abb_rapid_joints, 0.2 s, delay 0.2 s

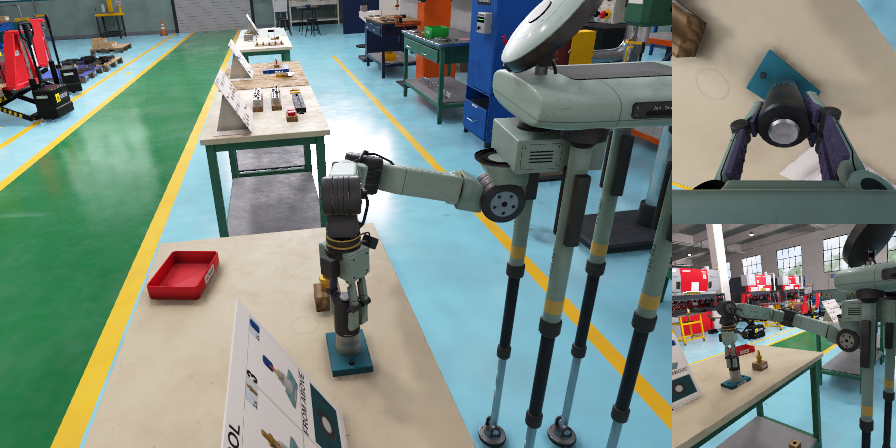R joints 0 103 -78 85 -78 103 -137, 626 382 108, 0 0 -100, -69 72 0, 50. Torso joints 618. Base. Camera 625 1211 702, 1 -90 -44, -100 1 -4
MoveAbsJ [0.2,103.2,-77.7,84.7,-77.7,102.9,-136.5], vmax, fine, tool0;
g_MoveTo 49.8;
Set_torso [617.6];
Set_base [0.0,0.0,0.0];

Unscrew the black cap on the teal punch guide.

MoveAbsJ [0.0,102.5,-76.4,84.5,-78.5,104.1,-155.3], vmax, fine, tool0;
g_MoveTo 40.5;
Set_base [-0.1,0.0,0.0];
